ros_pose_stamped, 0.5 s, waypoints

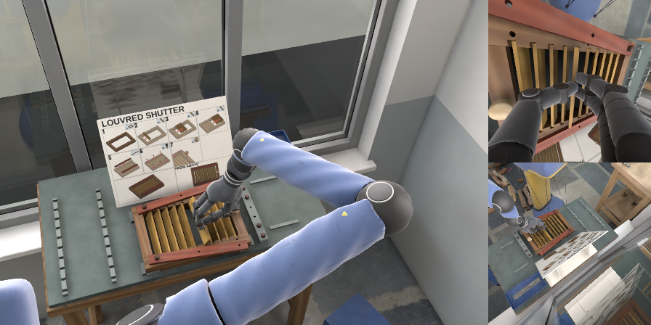R 426 -622 80, 11 44 -89, 29 84 45, 0, tips 0 3 168, 15 19 180, -15 19 180. Base. Camera -363 -110 1386, 52 -43 -74, -61 -79 3
pose: {position: {x: 0.4262, y: -0.6219, z: 0.0795}, orientation: {x: 0.156, y: 0.960, z: 0.233, w: 0.020}}
gripper: {position: 0.0000}
thumb: {thumb_x: 0.0000, thumb_y: 0.0029, thumb_z: 0.1684}
index: {index_x: 0.0152, index_y: 0.0189, index_z: 0.1805}
middle: {middle_x: -0.0152, middle_y: 0.0191, middle_z: 0.1803}
base: {forward: 0.0000, left: 0.0000, turn_left: 0.000}

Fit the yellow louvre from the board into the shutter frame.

pose: {position: {x: 0.4263, y: -0.6176, z: 0.0748}, orientation: {x: 0.159, y: 0.959, z: 0.231, w: 0.030}}
thumb: {thumb_x: 0.0000, thumb_y: 0.0143, thumb_z: 0.1601}
index: {index_x: 0.0152, index_y: 0.0093, index_z: 0.1777}
middle: {middle_x: -0.0152, middle_y: 0.0111, middle_z: 0.1776}
